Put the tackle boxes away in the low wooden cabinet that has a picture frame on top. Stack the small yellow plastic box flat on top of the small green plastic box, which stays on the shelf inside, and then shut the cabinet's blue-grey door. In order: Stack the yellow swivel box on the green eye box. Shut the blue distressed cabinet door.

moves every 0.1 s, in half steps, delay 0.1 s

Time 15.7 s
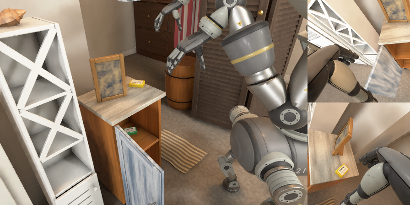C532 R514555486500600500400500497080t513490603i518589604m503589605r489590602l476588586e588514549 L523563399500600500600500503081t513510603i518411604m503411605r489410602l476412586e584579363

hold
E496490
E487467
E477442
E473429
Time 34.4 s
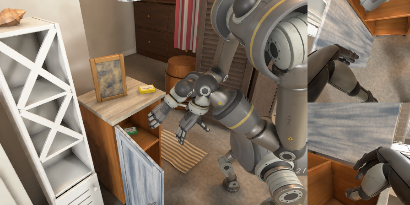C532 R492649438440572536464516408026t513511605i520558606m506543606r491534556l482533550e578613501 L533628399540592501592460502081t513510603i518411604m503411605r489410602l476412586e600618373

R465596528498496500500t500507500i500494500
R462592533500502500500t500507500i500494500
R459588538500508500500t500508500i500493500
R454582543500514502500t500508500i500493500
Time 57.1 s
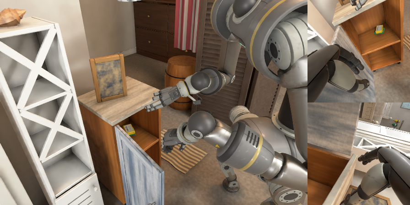C532 R498617435429553547442495419080t512489603i520588605m505590605r492534556l482533550e585615495 L515630387512596524584503446018t513477605i518446606m503446605r490446602l477443592e598610334

L471458488522520518500t501483494i500509497m500505498
L466458487524520517500t500498500i500501500m500501500
L460462484526520517500t501493498i500504499m500502500e467496481
L451468480526520517500t502486494i499508497m500504499e459500489
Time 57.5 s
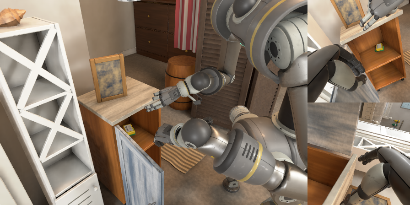C532 R498617435429553547442495419080t512489603i520588605m505590605r492534556l482533550e585615495 L508621385503592539573524436005t513468603i518451605m503449605r490448602l477446592e592608328

L441478474526520515500t500502501i500499500m500500501e447502493
L435488467527518512500t499509503i500494502m500498501e438506499
L431504464529518510500
L431520464529520510500
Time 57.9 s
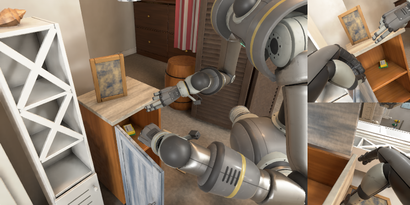C532 R498617435429553547442495419080t512489603i520588605m505590605r492534556l482533550e586615495 L495617380501582557560545434007t513469603i517450605m503449605r490448602l477446592e579609327

L435538467529520510500
L441556472529518510500
L453572482526516508500
L468582493524516507500
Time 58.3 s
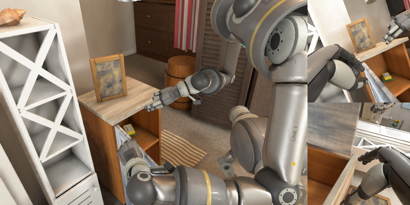C532 R498617435429553547442495419080t512489603i520588605m505590605r492534556l482533550e585615495 L481626374505568573547563438012t513473604i517448605m503448605r490448602l477446592e562611334

L484574502518512506500
R500500500 L493558504511506504500
L498532502504504501500
L500512502
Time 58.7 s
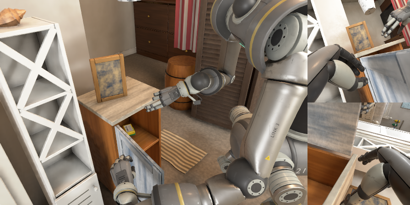C532 R498617435429553547442495419080t512489603i520588605m505590605r492534556l482533550e585615495 L478639374509558581539572443012t513473604i517448605m503448605r490448602l477446592e553610339

hold
hold
L512500510
L525500519
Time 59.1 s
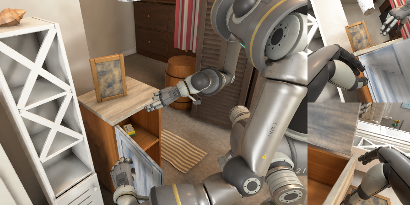C532 R498617435429553547442495419080t512489603i520588605m505590605r492534556l482533550e585615495 L478640374509559580539572443012t513473604i517448605m503448605r490448602l477446592e554611339

L532500524502500502500
L535502527505502503500
L541504536510506506500
L548504549512508510500
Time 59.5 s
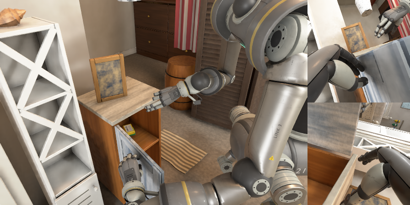C532 R498617435429553547442495419080t512489603i520588605m505590605r492534556l482533550e585615495 L485640380509557582537574444012t513473604i517448605m503448605r490448602l477446592e562614342

L552506560515508513500
L550506567515510513500
L543506572515510511500
L534504578515508511500
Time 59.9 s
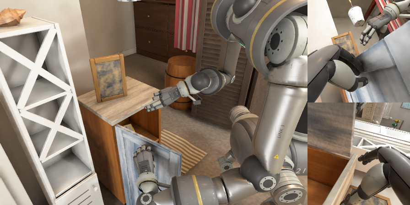C532 R498617435429553547442495419080t512489603i520588605m505590605r492534556l482533550e585615495 L496641393510549587526583450012t513473604i517448605m503448605r490448602l477446592e569618350

L527504582513508511500e505504523
L519504584513508511500e491500506
L510506582513508511500e479498509
L502506584513508511500e470500523
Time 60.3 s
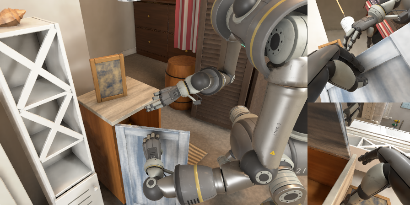C532 R498617435429553547442495419080t512489603i520588605m505590605r492534556l482533550e586615495 L502642411512540591516589458012t513473604i517448605m503448605r490448602l477446592e568618354

L493504579510506510500e466500538
L488504574510504510500
L484502567508504508500
L484502557506504507500r500499500
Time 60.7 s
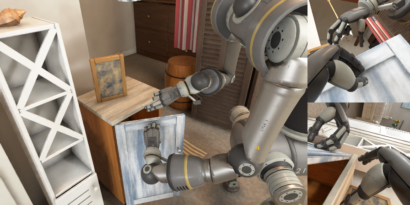C532 R498617435429553547442495419080t512489603i520588605m505590605r492534556l482533550e586615495 L500642429513533593507594466012t513473604i517448605m503449605r490449602l477446592e560618364

L482502547506504507500
L481502541505502505500
L481502535505502505500
L484502530
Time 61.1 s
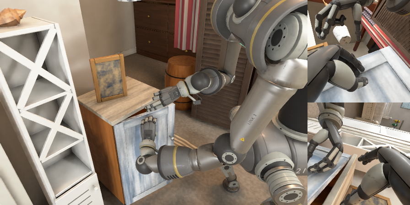C532 R498617435429553547442495419080t512489603i520588605m505590605r492534556l482533550e586615495 L496643439514530595503595470012t513473604i517448605m503449605r490448602l477446592e552616372

L485500526503502503500
L486500521e472488510
L487500517501500504500e474488504
L490500512500500502500e479490505
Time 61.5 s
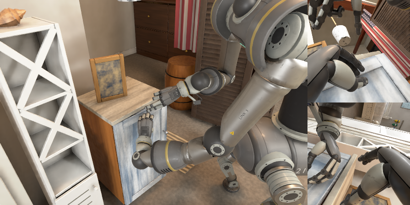C532 R498617435429553547442495419080t512489603i520588605m505590605r492534556l482533550e586615495 L493643444514528595500596472012t513473604i517448605m503449605r490448602l477447592e545613375

Le487494505
L498500502
hold
hold
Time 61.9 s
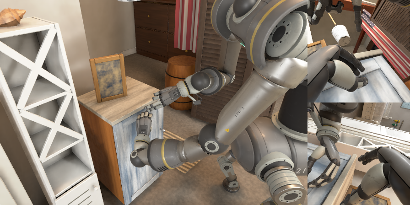C532 R498617435429553547442495419080t512489603i520588605m505590605r492534556l482533550e586615495 L492643445514528595499596472012t513473604i517448605m503449605r490448602l477447592e544612376

L515502484
L532502468t500502500i500498500m500498500r500498500l500498500
L548504450t500506500i500495500m500494500r500495500l500494500
L554504439t500509500i500492500m500491500r500492500l500491500
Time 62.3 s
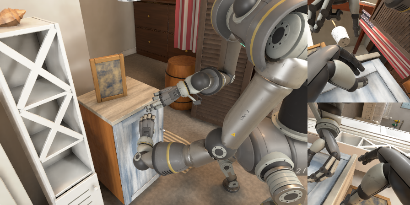C532 R498617435429553547442495419080t512489603i520588605m505590605r492534556l482533550e586615495 L498643439514528595499596472016t513475604i517446605m503446605r490446602l477444592e552616370

L555506434t500511500i500490500m500490500r500490500l500490500
L550508438t500511500i500489500m500489500r500489500l500489500e552510449
L540508448t500511500i500489500m500489500r500489500l500490500e538506459
L526506461t500511500i500489500m500489500r500489500l500492500e524502472
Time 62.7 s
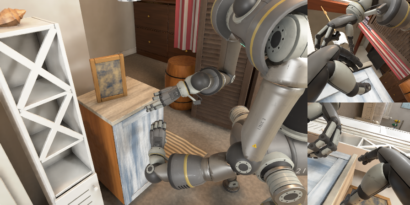C532 R498617435429553547442495419080t512489603i520588605m505590605r492534556l482533550e586615495 L509645426514528595499596472042t513488604i517433605m503433605r489433602l477430592e564618359

L514504479t500512500i500489500m500489500r500489500l500493499
Lt500512500i500489500m500489500r500489500l500493498
Lt500512500i500490500m500489500r500489500l500490496
Lt500511499i500492500m500489500r500491500l500489495
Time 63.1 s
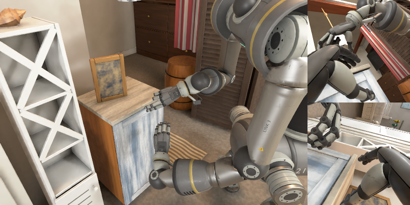C532 R498617435429553547442495419080t512489603i520588605m505590605r492534556l482533550e586615495 L510645423514528595499596472072t512503605i517419606m503419605r489418602l477420590e566618357

Lt500508499i500492499m500492500r500493500
Lr500495500
hold
hold
hold
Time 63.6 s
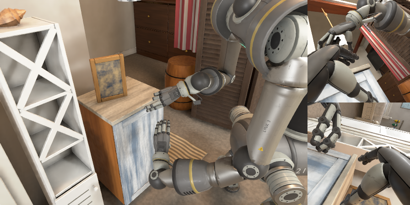C532 R498617435429553547442495419080t512489603i520588605m505590605r492534556l482533550e586615495 L510645423514528595499596472081t513511603i517413605m503411606r489410602l477413586e566618357

hold
hold
hold
hold
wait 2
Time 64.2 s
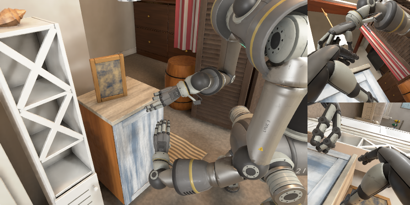C532 R498617435429553547442495419080t512489603i520588605m505590605r492534556l482533550e586615495 L510645423514528595499596472081t513511603i517413605m503411606r489410602l477413586e566618358

hold
hold
hold
hold
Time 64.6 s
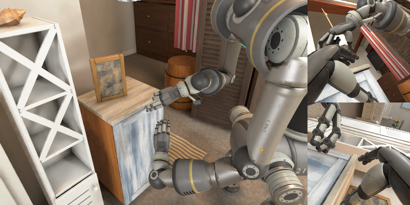C532 R498617435429553547442495419080t512489603i520588605m505590605r492534556l482533550e586615495 L510645423514528595499596472081t513511603i517413605m503411606r489410602l477413586e566618358

done
